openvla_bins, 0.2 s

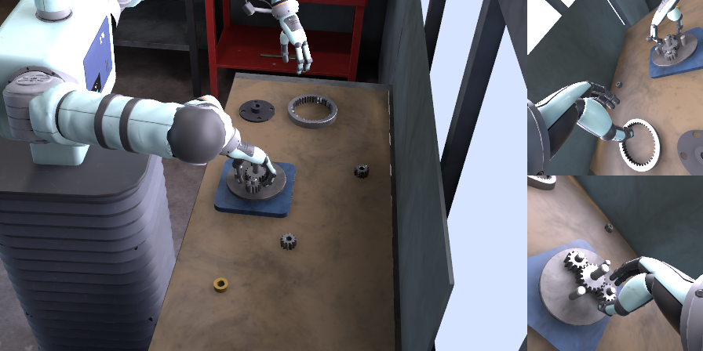R -23 9 1327, 0 74 67, 100 4 -5, 41, tips 13 12 104, 20 66 105, 5 66 106. L 72 -272 1467, 0 74 67, -59 -54 60, 47, tips 13 -9 105, 20 -69 105, 5 -69 105. Camera 1822, 0 -74 -67

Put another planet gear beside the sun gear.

126 121 109 128 129 129 130 128 128 128 128 128 128 128 128 128 126 146 114 128 128 128 150 128 128 128 128 128 128 128 128 128
